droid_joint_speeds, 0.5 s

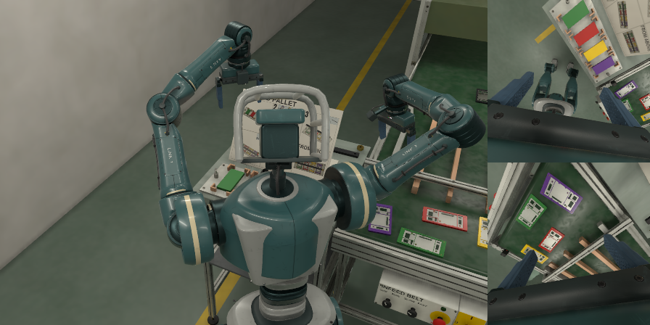R joints 20 136 -22 112 -58 83 -102, 278 -496 297, -6 -17 -98, 97 23 -10, 110. L joints 129 3 -83 59 -59 115 -114, 417 -10 455, 0 0 -100, 0 -100 0, 110. Torso joints 455. Base. Camera -735 284 1121, 77 -20 -60, -26 -96 -1

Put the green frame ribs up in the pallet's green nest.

[0.40, 0.00, -0.91, 0.18, -0.32, -0.41, 0.53, 0.00, 0.00, 0.00, 0.00, -0.01, 0.00, 0.00, 0.00, 0.00, -0.001, 0.000, 0.000, 0.000]
